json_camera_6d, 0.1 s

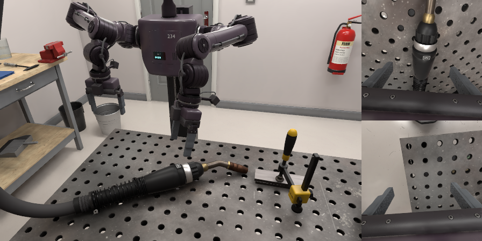R -271 -42 948, 4 86 51, 96 11 -26, 110. L -1 70 772, -18 94 30, 33 34 -88, 110. Camera 1441, -4 -86 -51
{"right": {"position": [-0.271, -0.042, 0.948], "rotation": [0.282, -0.499, 0.820, 0.959, 0.107, -0.264], "gripper": 0.110}, "left": {"position": [-0.001, 0.070, 0.772], "rotation": [0.927, 0.056, 0.371, 0.331, 0.342, -0.880], "gripper": 0.110}}

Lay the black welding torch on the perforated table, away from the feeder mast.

{"right": {"position": [-0.271, -0.037, 0.950], "rotation": [0.282, -0.499, 0.820, 0.958, 0.108, -0.264], "gripper": 0.110}, "left": {"position": [-0.001, 0.074, 0.775], "rotation": [0.927, 0.056, 0.370, 0.331, 0.341, -0.880], "gripper": 0.110}}
